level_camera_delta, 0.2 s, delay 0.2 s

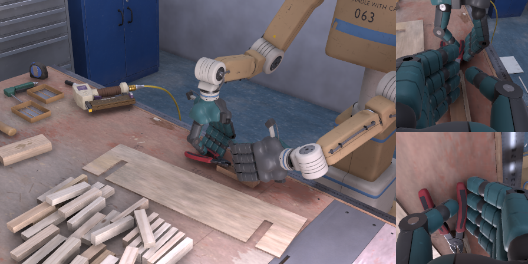R 57 854 1386, 1 100 -1, 81 0 59, 12, tips 0 -19 179, 43 19 183, 14 19 183, -14 19 183, -43 19 183. L 157 811 1275, -61 39 69, 75 0 66, 8, tips 0 19 181, 43 -15 183, 14 -15 183, -14 -15 183, -43 -15 183. Camera 886, 1 50 87, 100 -3 0

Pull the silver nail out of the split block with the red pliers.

R504502494500500500488t500514495i500493497m500492497r500492497l500493497 L502510501500500499505t500499499i500500500m500500500r500500500l500477507
